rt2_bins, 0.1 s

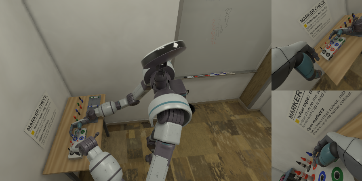R 768 -19 884, 5 100 -9, 100 -5 -3, 8, tips 20 41 154, 34 70 155, 9 70 155. L 581 227 1045, 0 0 -100, -94 34 0, 40, tips 21 -28 153, 34 -88 154, 9 -88 154. Base. Camera 189 689 2056, -1 -72 -69, -100 6 -5

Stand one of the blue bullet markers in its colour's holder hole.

0 128 128 128 128 128 128 255 128 126 129 128 129 128 128 128 128 128 128 128 128 128 128 169 128 128 128 128 128 128 128 128 128 128 128 128
